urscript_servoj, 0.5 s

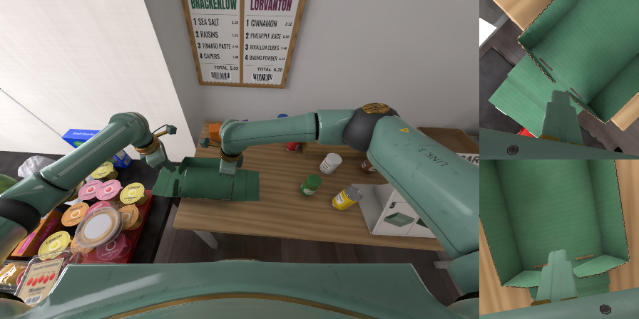R joints 83 8 -105 86 100 -72 15, 428 55 78, 1 21 -98, 100 -6 0, 0. L joints 42 46 -45 101 103 -109 12, 445 252 87, -2 -21 -98, -88 -47 12, 0. Torso joints 383. Base. Head 0 54. Camera 124 0 590, 58 0 -81, 0 -100 0
servoj([1.4440, 0.1336, -1.8256, 1.4979, 1.7409, -1.2558, 0.2531]) # right
rq_move(255) # right
servoj([0.7282, 0.8107, -0.7794, 1.7570, 1.7909, -1.9090, 0.2174]) # left
rq_move(255) # left
set_torso([0.383])
set_base([0.000, 0.000, 0.0000])
set_head([-0.0008, 0.9477])

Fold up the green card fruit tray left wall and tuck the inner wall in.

servoj([1.3188, 0.1467, -1.7771, 1.4427, 1.6032, -1.0720, 0.1286]) # right
servoj([0.6951, 0.8778, -0.7395, 1.6615, 1.8463, -1.8289, 0.3405]) # left
set_base([0.000, 0.000, -0.0001])
